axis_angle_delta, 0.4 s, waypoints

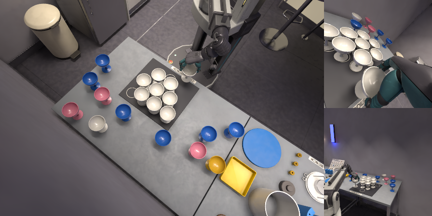R 487 357 161, 1 2 -100, 76 -65 0, 82, tips 15 -2 122, 24 96 121, 6 95 123, -8 28 65, -17 31 57. Base. Camera 940 718 981, -22 -27 -94, -85 52 5

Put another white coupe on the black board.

position: 5.7 -6.0 -1.5; rotation: -0.04 -0.05 -1.00 10.6; gripper: 6.7; thumb: 0.1 1.0 0.1; index: 0.0 -0.4 0.1; middle: 0.0 -0.4 0.0; ring: 0.0 0.0 -0.1; little: 0.0 0.0 0.1
